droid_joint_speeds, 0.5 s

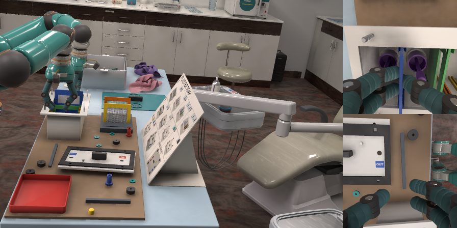R joints 136 65 -80 112 -58 93 78, 400 -102 199, -4 2 -100, -100 0 4, 24, tips 0 -21 145, 12 20 147, -12 20 146. L joints 128 73 -82 112 -63 96 -25, 425 181 156, -10 5 -99, -4 -100 -5, 0, tips 0 10 145, 12 -7 146, -12 -6 146. Torso joints 405. Base. Camera 571 -1431 720, 14 92 -37, 99 -11 10

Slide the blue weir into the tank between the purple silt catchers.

[0.00, 0.00, 0.00, 0.00, 0.00, 0.00, 0.00, 0.81, 0.000, 0.000, 0.000, 0.000, 0.000, 0.000, 0.000, 0.000, 0.000, -0.13, -0.01, -0.04, 0.07, -0.12, -0.12, 0.03, 1.00, 0.000, 0.000, 0.000, 0.000, 0.000, 0.000, 0.000, 0.000, 0.000, 0.000, 0.000, 0.000, 0.000]
